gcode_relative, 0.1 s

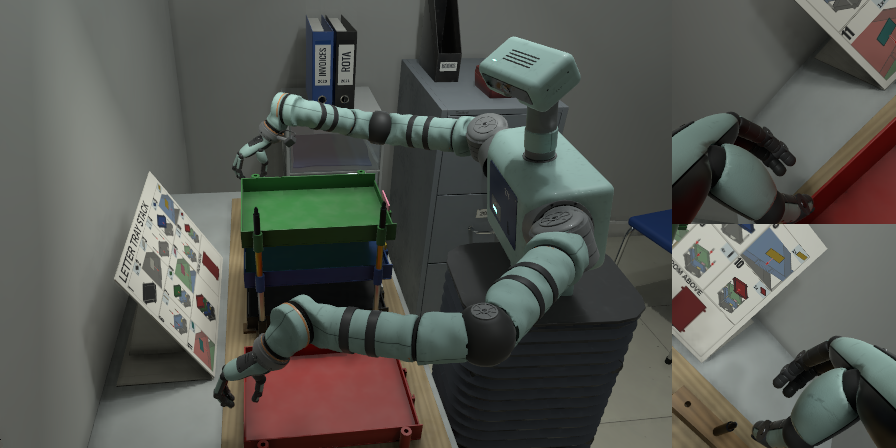R 679 -266 198, 0 0 -100, 100 9 0, 34, tips 13 16 105, 18 62 106, 4 63 105. L 663 369 92, 0 0 -100, -100 -6 0, 29, tips 12 -18 104, 18 -60 105, 4 -60 105. Base. Camera 564 1072 888, -7 -85 -53, -100 6 3

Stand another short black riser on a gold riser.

T1 G91 G1 X5.0 Y-4.5 Z-19.7 A0.1 B0.0 C-0.4 S33.8
